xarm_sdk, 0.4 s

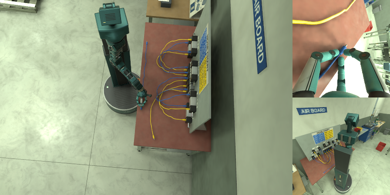R 404 108 20, 73 -24 -64, 4 -92 38, 15, tips 0 -16 152, 14 8 152, -14 8 152. Base. Camera 973 -48 2122, -29 10 -95, 25 97 3
arm.set_servo_cartesian([404.4, 108.2, 19.5, 149.1, -41.9, 24.0])
arm.set_gripper_position(88)
arm.move_thumb(0.0, -15.8, 152.2)
arm.move_index(13.8, 8.0, 152.0)
arm.move_middle(-13.9, 8.0, 152.2)
base.move(0.0, 0.0, 0.0)

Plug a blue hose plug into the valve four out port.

arm.set_servo_cartesian([404.3, 108.6, 18.2, 149.1, -41.9, 24.1])
arm.set_gripper_position(62)
arm.move_thumb(0.0, -10.9, 152.1)
arm.move_index(10.8, 6.0, 152.0)
arm.move_middle(-9.9, 6.0, 152.2)
